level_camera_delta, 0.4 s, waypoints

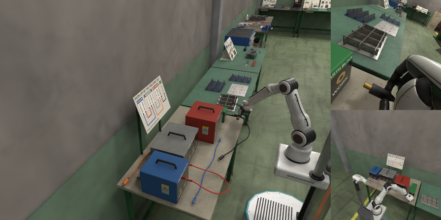R 656 1254 1881, -20 97 14, 47 -3 88, 7, tips 25 46 154, 25 84 156, 9 64 89, -15 61 79, -31 60 72. Base. Camera 1318, -1 52 85, 100 3 0

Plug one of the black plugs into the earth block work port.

R499504500497500494493t502520491i504480489m500500500r500500500l501500500 B500500500
